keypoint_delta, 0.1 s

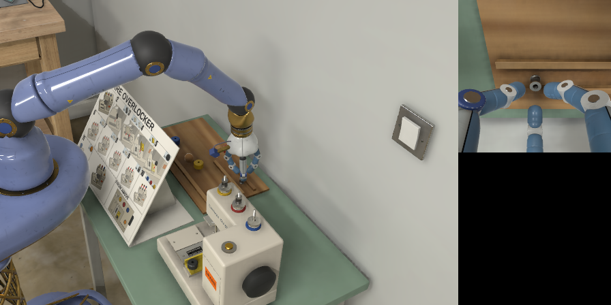R 81 988 1200, 9 100 5, -1 -5 100, 25, tips 0 -21 146, 17 11 146, -17 10 146. Base. Camera 1037, 2 61 79, 100 -4 0

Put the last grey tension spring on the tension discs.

R499501500503500505502501496i500500500m500500500
